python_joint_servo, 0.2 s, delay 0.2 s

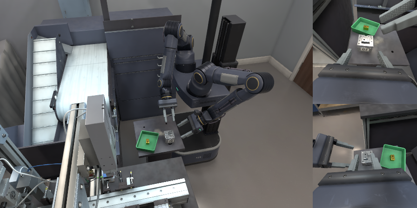R joints -61 71 -10 98 129 31 25, 300 329 793, 4 80 -60, 100 -5 0, 36. L joints 116 50 25 138 -81 -39 146, 237 376 732, 83 -3 -56, -4 -100 0, 80. Torso joints 453. Camera 527 1110 1660, -14 -73 -67, -98 20 -1
right.servo_j([-1.060, 1.240, -0.174, 1.714, 2.258, 0.534, 0.438])
right.gripper.move(0.036)
left.servo_j([2.022, 0.869, 0.441, 2.415, -1.405, -0.683, 2.554])
left.gripper.move(0.080)
torso.move(0.453)

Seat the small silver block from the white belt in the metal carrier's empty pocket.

right.servo_j([-1.036, 1.097, -0.180, 1.847, 2.193, 0.535, 0.454])
left.servo_j([2.001, 0.630, 0.280, 2.482, -1.624, -0.842, 2.789])
torso.move(0.452)
